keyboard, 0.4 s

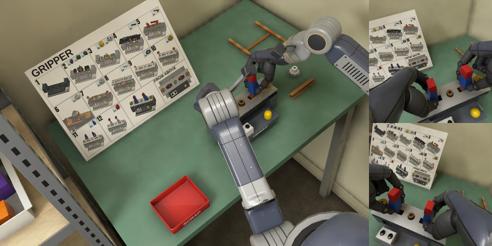R 59 815 717, -34 91 -25, -60 0 80, 16, tips 15 32 124, 23 63 125, 6 63 125, -10 40 59, -21 40 54. L -19 816 659, 33 91 26, 60 0 -80, 16, tips 15 -30 124, 23 -62 126, 6 -62 125, -10 -40 60, -21 -40 55. Base. Camera 940, -13 79 60, 99 16 0

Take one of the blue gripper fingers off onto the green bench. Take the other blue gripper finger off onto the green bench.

R> a1 r15 w1 x15 ring 0 1 -2 little 0 1 -2 L> r14 x15 ring 0 -1 -1 little -1 -1 -3
